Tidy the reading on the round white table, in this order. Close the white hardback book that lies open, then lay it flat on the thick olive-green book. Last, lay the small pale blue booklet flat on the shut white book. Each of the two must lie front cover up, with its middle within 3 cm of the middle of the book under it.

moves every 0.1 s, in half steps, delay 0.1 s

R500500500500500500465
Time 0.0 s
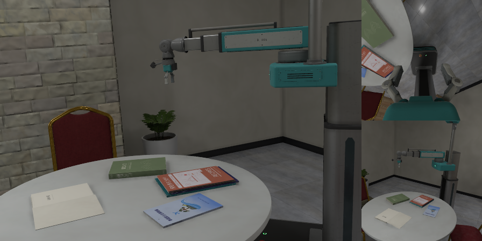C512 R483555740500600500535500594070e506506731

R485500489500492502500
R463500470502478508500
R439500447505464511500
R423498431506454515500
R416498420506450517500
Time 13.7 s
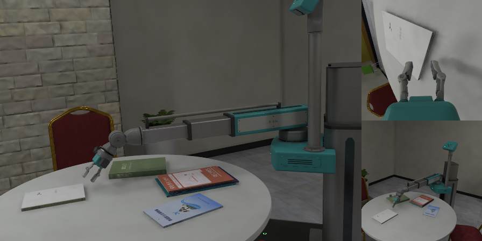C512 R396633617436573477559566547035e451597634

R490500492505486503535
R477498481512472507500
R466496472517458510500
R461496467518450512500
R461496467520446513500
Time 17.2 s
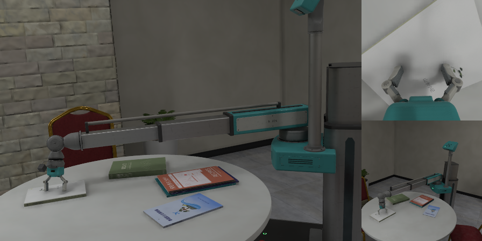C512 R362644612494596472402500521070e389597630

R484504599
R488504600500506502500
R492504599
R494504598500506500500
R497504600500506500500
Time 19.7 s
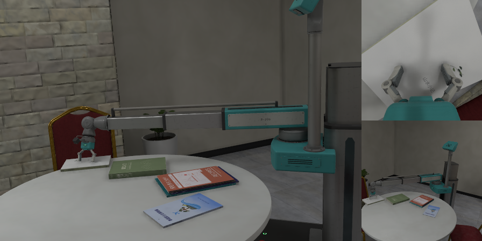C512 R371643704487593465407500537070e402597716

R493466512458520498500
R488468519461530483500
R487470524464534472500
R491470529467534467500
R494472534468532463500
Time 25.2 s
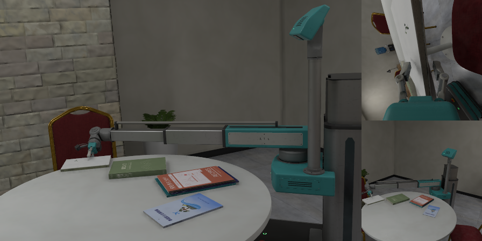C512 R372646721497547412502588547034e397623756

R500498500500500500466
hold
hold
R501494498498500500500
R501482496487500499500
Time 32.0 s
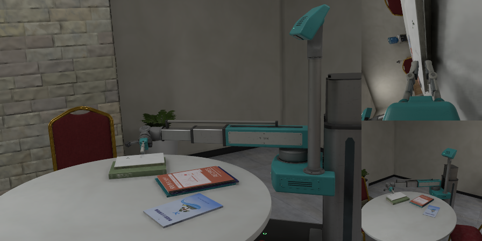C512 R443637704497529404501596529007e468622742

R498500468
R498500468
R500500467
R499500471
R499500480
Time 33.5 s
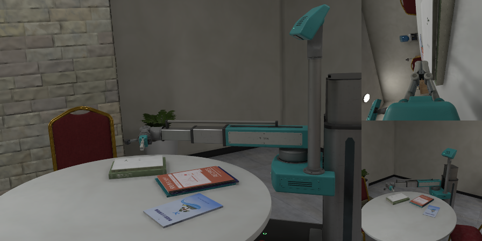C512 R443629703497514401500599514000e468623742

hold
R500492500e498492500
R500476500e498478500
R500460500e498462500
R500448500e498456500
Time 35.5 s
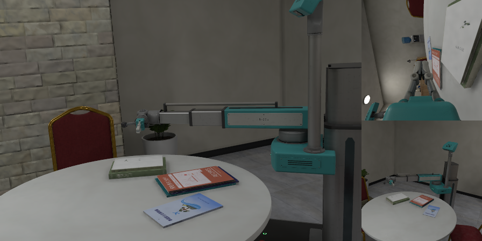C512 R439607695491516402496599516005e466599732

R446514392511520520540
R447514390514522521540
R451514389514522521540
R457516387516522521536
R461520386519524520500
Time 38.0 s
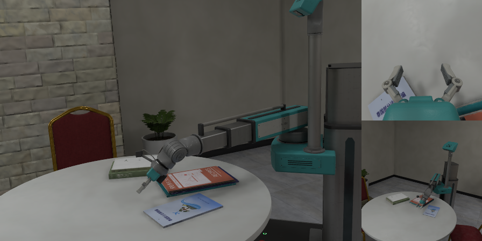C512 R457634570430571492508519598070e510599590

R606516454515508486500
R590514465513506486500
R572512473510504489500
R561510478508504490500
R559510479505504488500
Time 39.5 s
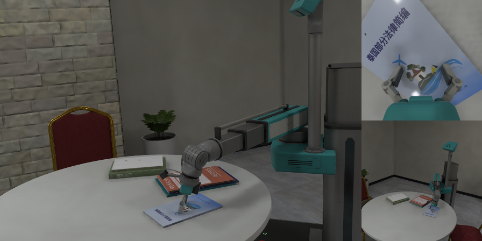C512 R492645555471596505518500598070e523599571

R546504493500494498500
R571504488501490498500
R476502502500502500500
hold
hold
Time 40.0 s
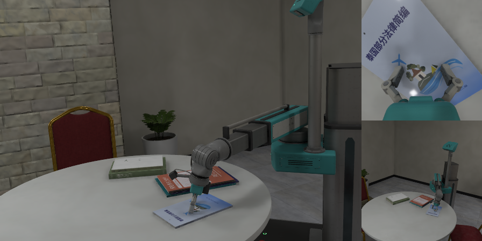C512 R497645554471596504516500599070e527599571

hold
hold
R516500496503496503500
R537498493503492505500
R564498490501488504500
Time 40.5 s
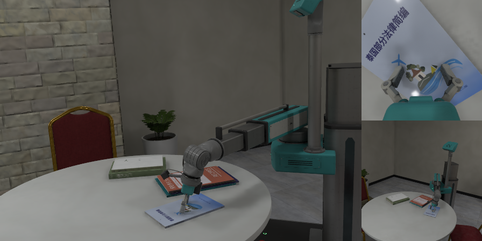C512 R495645555470595505516500599070e528599570

R578498489500488502500
R586498488500488502500
R588500488500488502500
R588500488500488500500
R588500488500488500500
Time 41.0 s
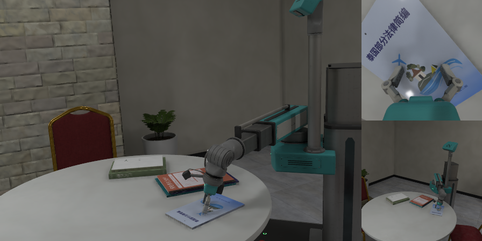C512 R516645551468595502505500600070e548599570

R588500488500488500500
R588500488500490500500
R587500486500490498500
R585500487500488498500
R586500488500488500500
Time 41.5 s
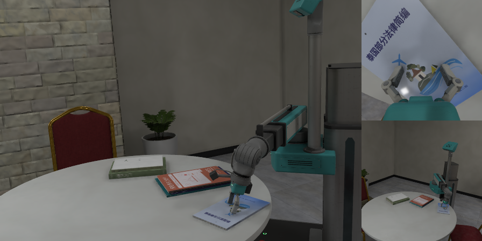C512 R536645548468595499496500600070e564599569

R580500490500490500500
R562500491500492500500
R535500493
R517500496
hold
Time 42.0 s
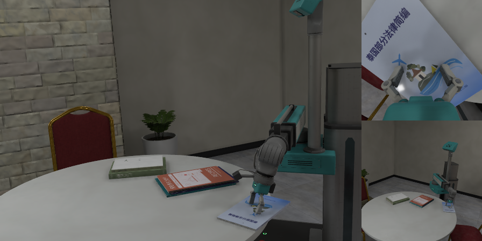C512 R553645545468595497489499599070e579599569

R502500500
hold
R502498500
R502492500497500513500
R502484500496500526500
R502474500496500534500
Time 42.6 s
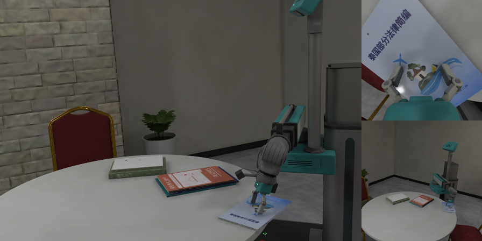C512 R554644545460592496489499599070e583599569

R501468496499496537500
R505468486511484536500
R509472477527474532500
R514474474538472527500
R521474476541472525500
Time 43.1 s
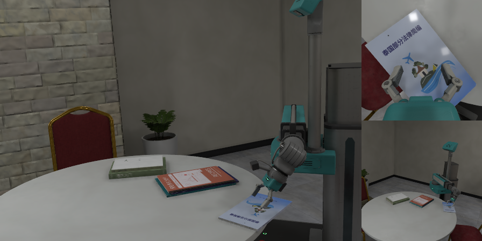C512 R556637541437578499477483596070e593599567

R526474481544474520500
R533474483548474517500
R536474487549476514500
R539474490551480512500
R541474492550482510500
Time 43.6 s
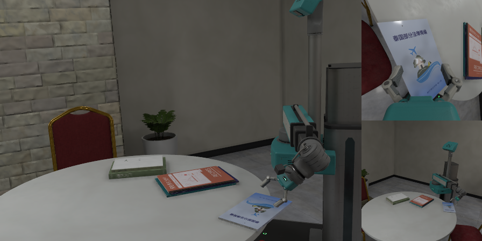C512 R565629536423562515462437568070e607599553

R546474493551484508500
R548474494553486505500
R548474496552488501500
R543478499546490501500
R533482502535492499500
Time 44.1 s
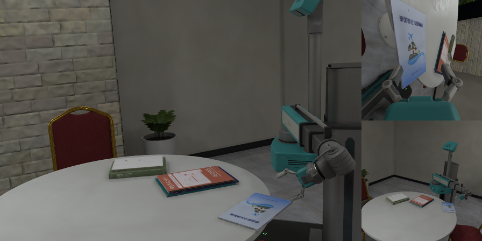C512 R577623535419549531458413526070e619599544

R518490499520496499500
hold
hold
hold
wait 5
R500504500
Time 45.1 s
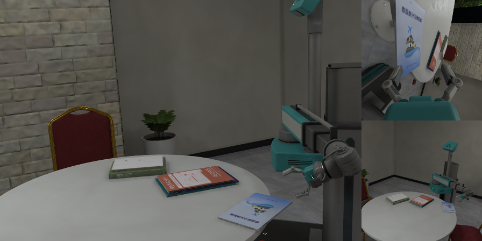C512 R580622534419547534456412518070e621599543

R500516500e500516500
R500532500e500532500
R500546500e498542500
R500556500e496546501
R498556500e496546501
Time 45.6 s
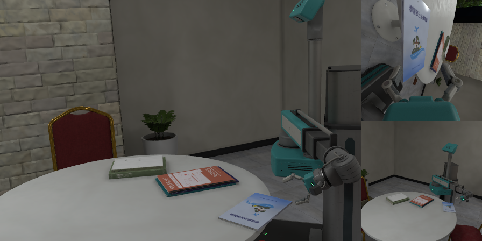C512 R580629534419548534456412518070e621605543

R498554500e498544500
R500554500e498544500
R500552500e500544500
R500548500e502544500
R500536500e504544499
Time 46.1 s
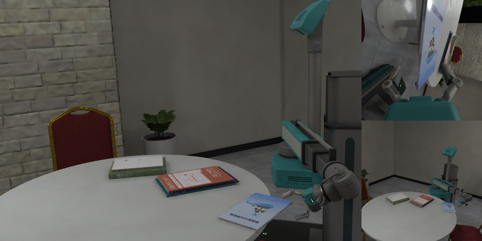C512 R579643534419548534455413519070e621620543

R500520500e504528499
hold
R500498502
hold
hold
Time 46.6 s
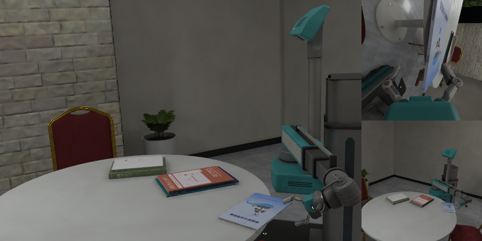C512 R580646535419547534457412518070e621623543

R481502507500500498485
R462504514
R454502516
R462502514
R478500510
hold
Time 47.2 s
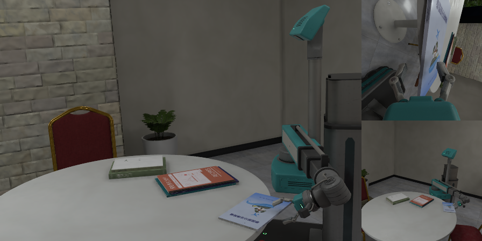C512 R571647538419548534456412518055e613623546

R500498500
hold
R500500500500500498460
R500500500500500498460
R500498500500500500460
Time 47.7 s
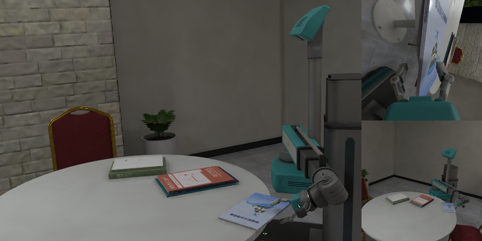C512 R570647538419548534455412518049e613623546

R500500500500500500460
R500500500500500500460
hold
hold
hold
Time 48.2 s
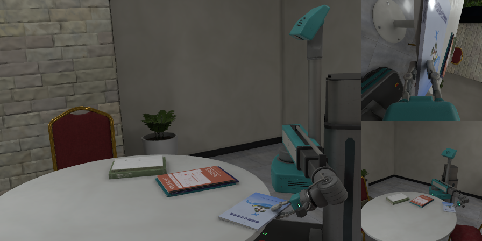C512 R570646538419548534456412518017e613623546

R500500500500500500500
R498488500502500508500
R496472501506500517500
R494458501510500524500
R494448501514500530500
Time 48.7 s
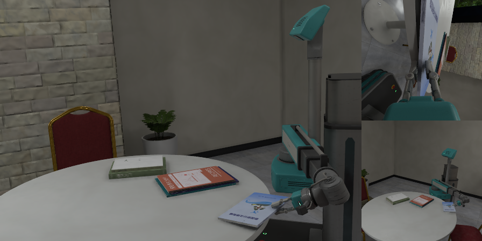C512 R570640538414536536468407514010e615623545

R492442502515500533500
R492442502514500531500
R495448503511500528500
R497458503510500522500
R498474500505500513500
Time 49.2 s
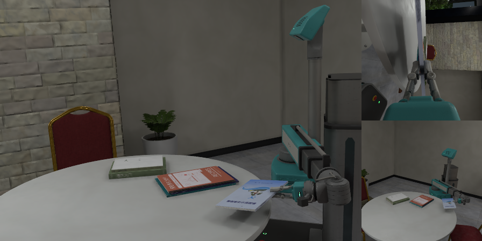C512 R568627539408508539493400503006e616623545

R500488500
R500496500500500502500
hold
R494498501
R473498507500504502500
R444498514500510502500
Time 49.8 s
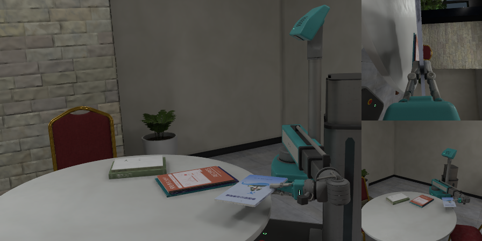C512 R568626539408506539495400502006e615623545

R415498522500514502500
R398498528500516502500
R393498533500518502500
R392496540500518502500
R393496544500518502500
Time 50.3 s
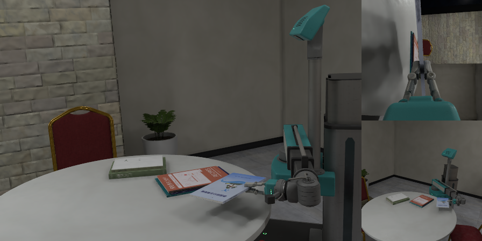C512 R543626547415505552495400503006e588623546

R394498548502518501500
R397498551502518501500
R401496556500518502500
R404496560500516502500
R404496562500516500500
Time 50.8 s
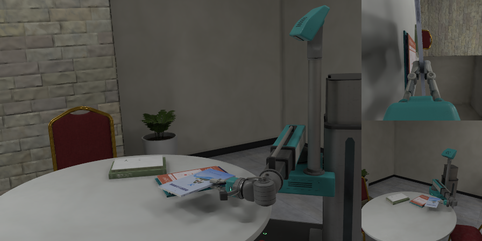C512 R516625562425504566497400503006e561623553

R407496565500516500500
R408496569500518502500
R412498574500518502500
R414498576502516501500
R419498578502516501500
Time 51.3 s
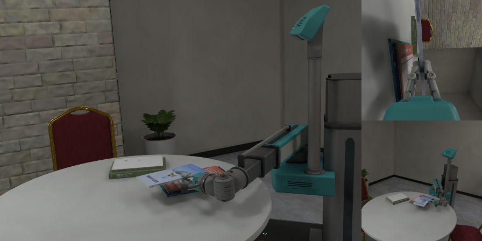C512 R491625581436505577497400504006e535623564

R422498582500516502500
R423496586500516500500
R425496587500516500500
R430496590502518501500
R433496593502518501500
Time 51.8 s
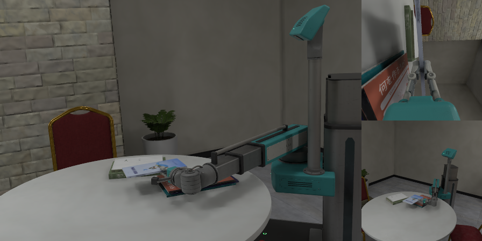C512 R473625601447504585498400504006e517623577

R435496595500516502500
R440496596500516500500
R445496599500516500500
R449498598500516500500
R459504583498512500500
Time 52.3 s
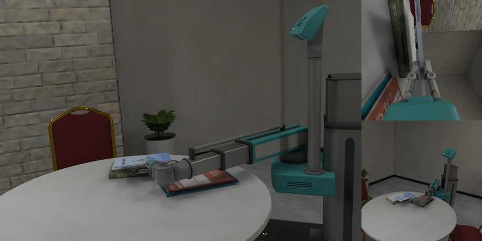C512 R456625628462504592499400504006e496623596

R470508559495508497500
R485516531491504496500
R496522509488502495500
R502520500489500497500
R500516500491500498500
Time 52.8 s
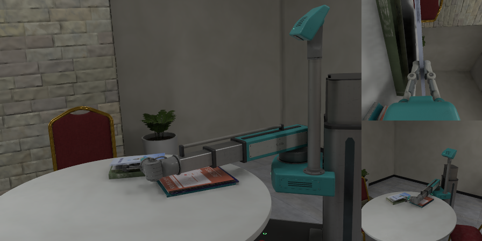C512 R450629641468511594496401511006e487623607

R500510500496500499500
hold
R500502500500500498500
hold
R500502500498500499531
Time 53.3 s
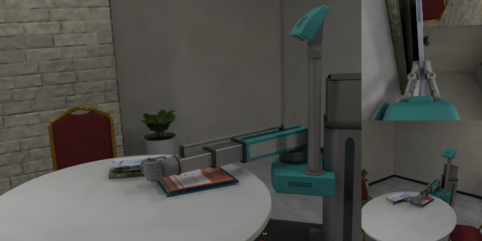C512 R450631641468515594496401515006e487623607

R500510502493500496500
R500516502490500494500
R499520502488500495500
R499522502489500497500
R499514502493500498500
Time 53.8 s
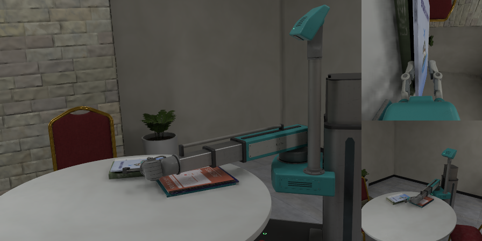C512 R450635642469524592492403523034e487623608

R501504498
R505500486
R510500475
R511500470
R511500470
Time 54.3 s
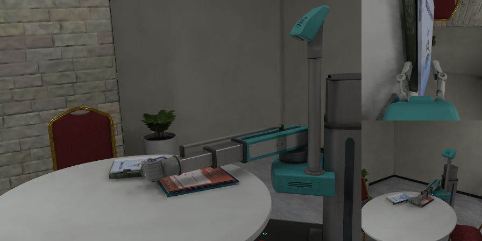C512 R451636638469525592492403524037e488623605

R511500468
R511500470
R508500482
hold
hold
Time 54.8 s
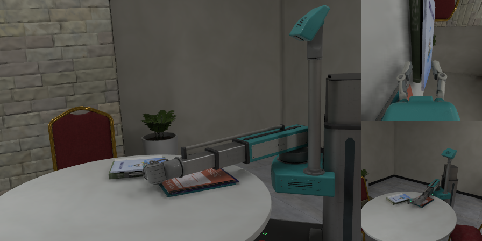C512 R453636632469525592492403524037e490623600

hold
R494498501500500500462
R491496504
R487494507502500501500
R485492508504500501500
R483494506504502501500
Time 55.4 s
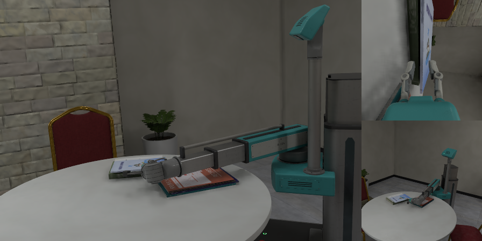C512 R451635633469524592492403523019e487623601

R484494508504502501500
R485494514
R487496522502500501500
R490498527
R493498531
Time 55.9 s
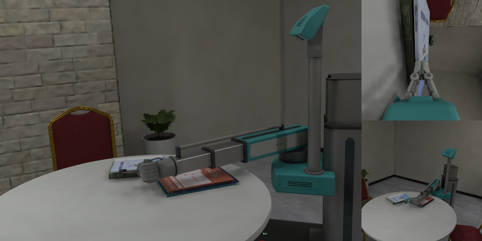C512 R447633638470522593493402521000e484623604

R492500533
R492500535
R492500535
R492500535
R493500531
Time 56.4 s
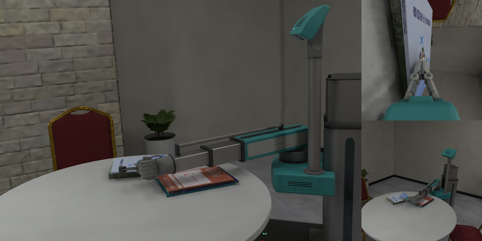C512 R446633646470521593493402520000e483623610

R494502524500500500500
R496504516
R499502504500500500500
R503496487504500501500
R507488469509500502500
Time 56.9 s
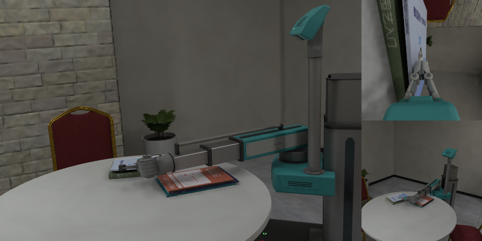C512 R445633649470520593494402519000e482623614

R509470454516500506500
R510460452521500509500
R506472467516500506500
hold
hold
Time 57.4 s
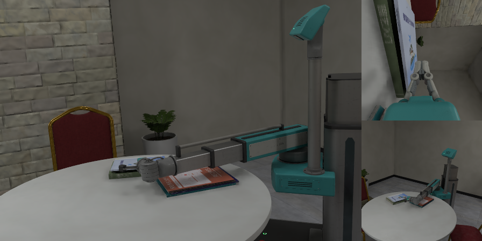C512 R447626640469507595498400507000e484623605

hold
R500514498493500498500
R501528496484500494500
R501536496482500492500
R501534498482500494500
R499522504487500497500
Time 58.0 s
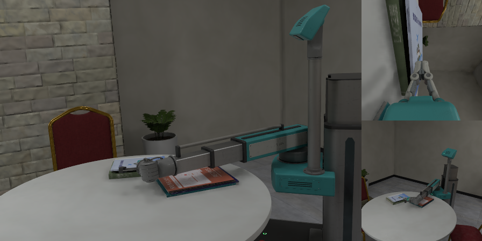C512 R447632639469518593494402517000e484623605

R497508513
R495502522
R495500528
R493500529
R493500529
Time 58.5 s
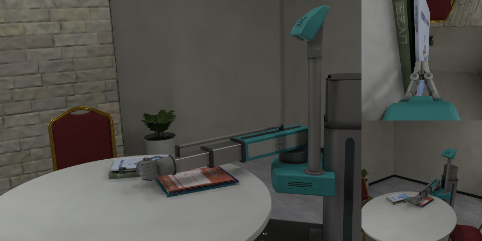C512 R446634644470522593494402521000e483623611

R496500524
R497498519
R499498511
R500498502
R502494485502500500500
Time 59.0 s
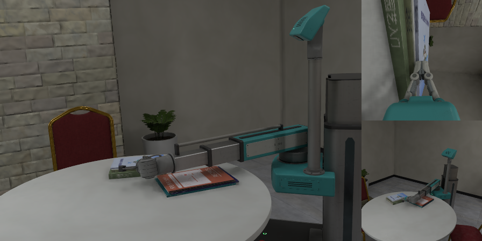C512 R445634649470522593494402521000e483623614

R506486467507500502500
R509470454516500506500
R511458454525500508500
R507470469518500506500
R501488489
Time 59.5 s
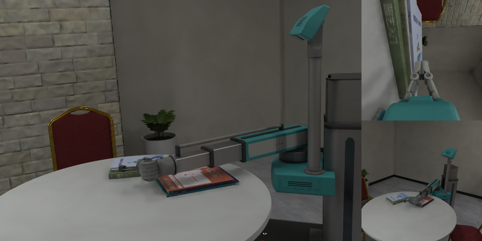C512 R447627639469509595497400509000e484623605

hold
hold
R504492491505500503540
R509484479509500504540
R512476468514500505540
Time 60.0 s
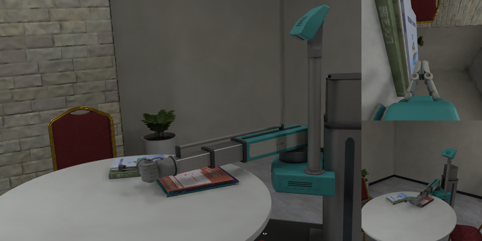C512 R447626638469507595498400506000e484623604

R513472462518500506540
R514470459518500506540
R514470459516500506540
R512470466514500505540
R508478475511500503500
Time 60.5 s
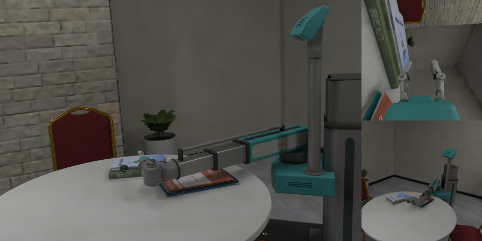C512 R451618627469490595503400491043e487623594

R505488486507500502500
hold
R500498500
hold
hold
